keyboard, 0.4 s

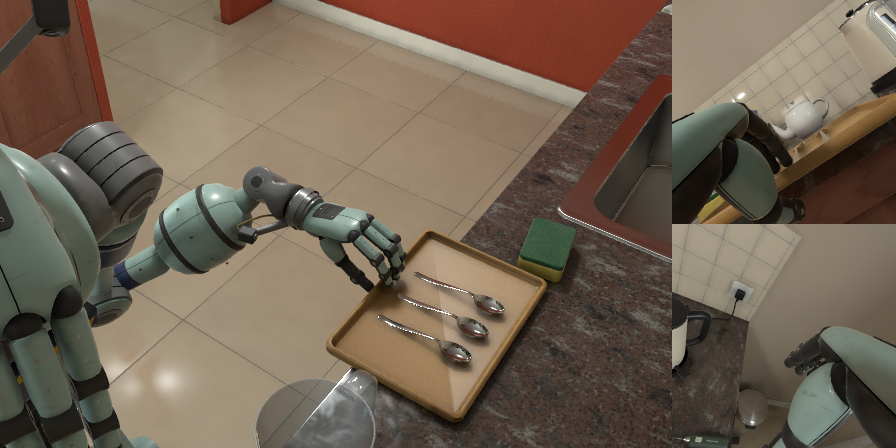R -149 346 256, 0 100 -1, 55 -1 -83, 96, tips 15 -12 123, 21 106 124, 4 106 125, -13 107 122. L 75 778 739, 60 69 -42, -55 73 40, 35, tips 15 -21 125, 21 -71 125, 4 -72 125, -12 -73 122. Camera 787, 1 67 74, 100 -2 0

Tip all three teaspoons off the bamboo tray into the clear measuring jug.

L> d6 f4 s3 k7 q3 l10 x1 index -1 -1 0 middle 0 2 0 ring 0 1 0
